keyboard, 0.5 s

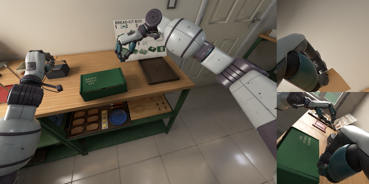R -91 320 569, -30 95 -5, -94 -31 -15, 0, tips 20 54 152, 29 65 154, 6 62 153. L -468 298 507, -24 45 86, 12 89 -43, 0, tips 22 -49 152, 29 -65 153, 6 -66 153. Base. Camera 1324, 0 73 68, 100 0 0

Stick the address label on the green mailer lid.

L> d74 r6 s15 k2 q1
